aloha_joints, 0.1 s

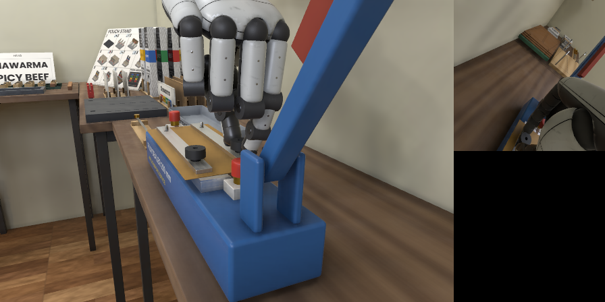R joints 4 5 91 -66 96 56, 572 -165 103, 0 0 -100, 9 -100 0, 6, tips 22 47 176, 22 86 178, 9 62 102, -14 58 90, -30 56 81. Torso joints 203. Base. Camera 411 -507 205, 37 88 -31, 92 -39 0
[0.071, 0.079, 1.582, -1.159, 1.681, 0.985, 0.04, 0.022, 0.047, 0.176, 0.022, 0.086, 0.178, 0.009, 0.062, 0.102, -0.014, 0.058, 0.090, -0.030, 0.056, 0.081, 0.203, 0.000, 0.000, 0.000]

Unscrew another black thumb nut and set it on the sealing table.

[0.083, 0.032, 1.635, -1.104, 1.571, 0.925, 0.00, 0.022, 0.055, 0.175, 0.024, 0.077, 0.176, 0.009, 0.062, 0.097, -0.015, 0.058, 0.086, -0.029, 0.057, 0.079, 0.203, 0.000, 0.000, 0.000]
